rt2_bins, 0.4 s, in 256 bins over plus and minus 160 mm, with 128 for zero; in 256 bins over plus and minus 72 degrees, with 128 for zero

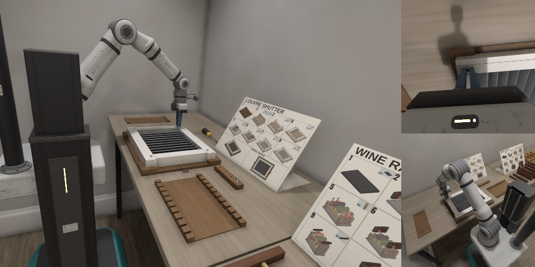R 166 -537 70, 0 0 -100, -100 1 0, 8. Base. Camera -984 -59 445, 83 -45 -32, -45 -89 9

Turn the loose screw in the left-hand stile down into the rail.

0 128 128 128 128 128 44 255 128 128 128
